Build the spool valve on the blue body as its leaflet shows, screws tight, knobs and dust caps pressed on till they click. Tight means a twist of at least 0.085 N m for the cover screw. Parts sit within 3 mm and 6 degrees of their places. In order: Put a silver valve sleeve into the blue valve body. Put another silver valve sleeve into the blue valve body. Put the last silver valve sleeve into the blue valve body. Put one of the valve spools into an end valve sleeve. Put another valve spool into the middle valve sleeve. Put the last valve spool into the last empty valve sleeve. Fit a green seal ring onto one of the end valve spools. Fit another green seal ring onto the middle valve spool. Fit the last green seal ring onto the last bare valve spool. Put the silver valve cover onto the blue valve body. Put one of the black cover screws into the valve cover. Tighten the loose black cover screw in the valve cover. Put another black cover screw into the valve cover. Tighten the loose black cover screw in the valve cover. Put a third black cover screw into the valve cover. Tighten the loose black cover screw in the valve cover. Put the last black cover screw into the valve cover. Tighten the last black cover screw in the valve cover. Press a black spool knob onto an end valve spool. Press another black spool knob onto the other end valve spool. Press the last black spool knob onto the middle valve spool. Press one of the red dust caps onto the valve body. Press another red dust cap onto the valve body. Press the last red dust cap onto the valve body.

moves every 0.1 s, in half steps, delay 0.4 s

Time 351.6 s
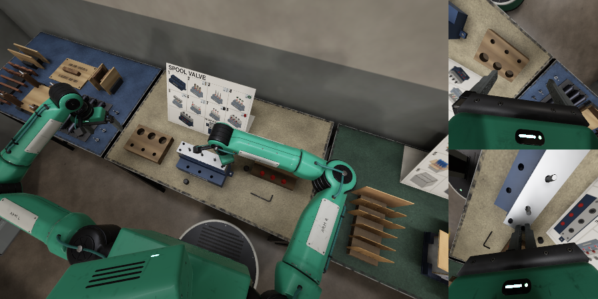C566 R487704323500600501472499596009e573661289 L367680350500600500400500494110e310650281

R503502497500498500500
R503496499500456500500
R501496498500412500500
R499496497500392500500
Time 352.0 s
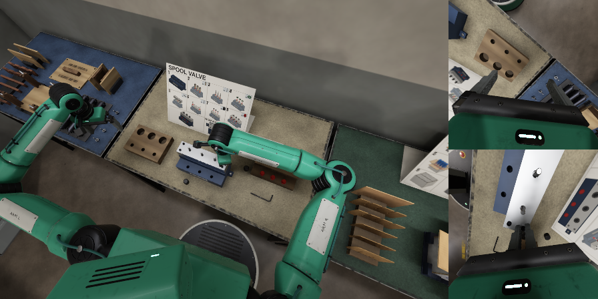C566 R487704323500600500492500600019e573662289 L367680350500600500400500494110e310650281

R501496498500388500500
R501498498500388500500
R501500496502388501500
R501500496502390501500
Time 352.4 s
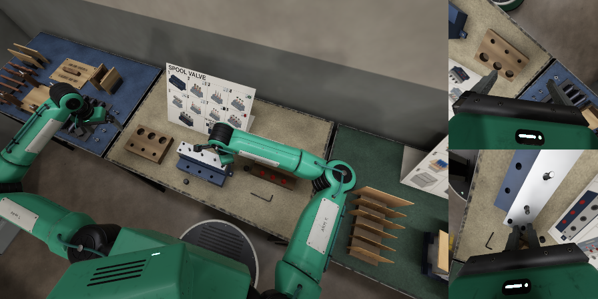C566 R487704323500600500452500588018e573660289 L367680350500600500400500494110e310650281

R503498497500396500500
R501498498500434500500
R501498498500476500500
hold
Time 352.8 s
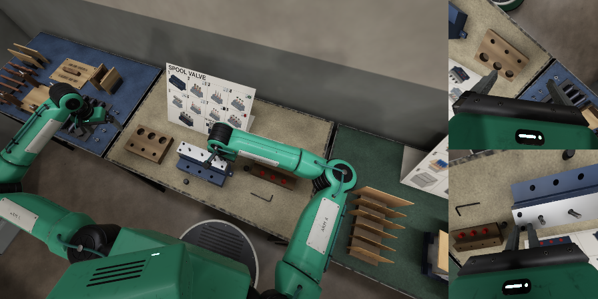C566 R487704323500600500403500524018e573659289 L367680350500600500400500494110e310650281

R501500496500500500482
hold
hold
hold
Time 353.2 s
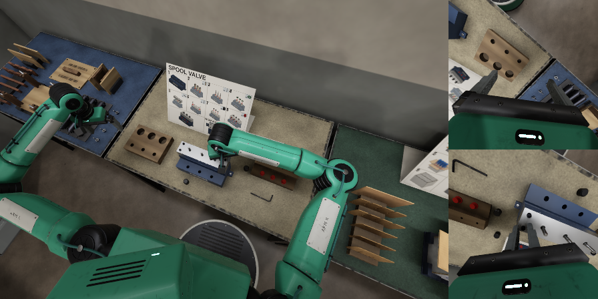C566 R487704323500600500401500485018e573659289 L367680350500600500400500494110e310650281

R501500498500508500500
R501500498500544500500
R501500498500584500500
R501502498500604500500
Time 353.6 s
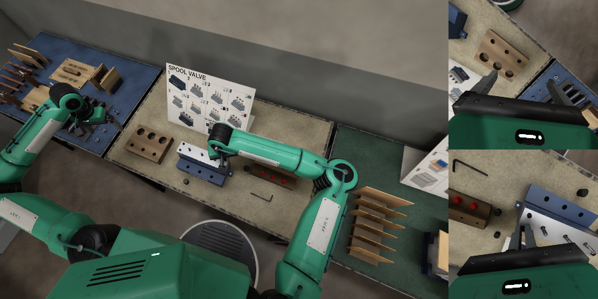C566 R487704323500600500401500485008e573659289 L367680350500600500400500494110e310650281

R501502498500604500500
R501504498500580500500
R503506499502552501500
R503508499502536501500
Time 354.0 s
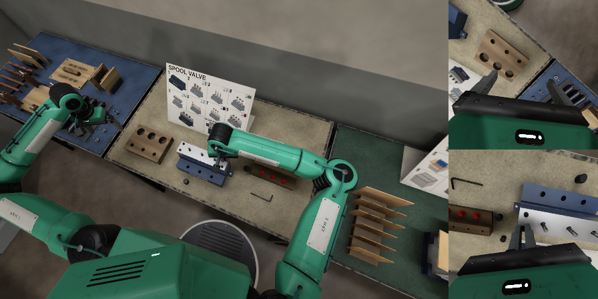C566 R487704323500600500403500525009e573659289 L367680350500600500400500494110e310650281

R503508497500534500500
R503510497498534499500
R503512497498532499500
R503512497500532500500
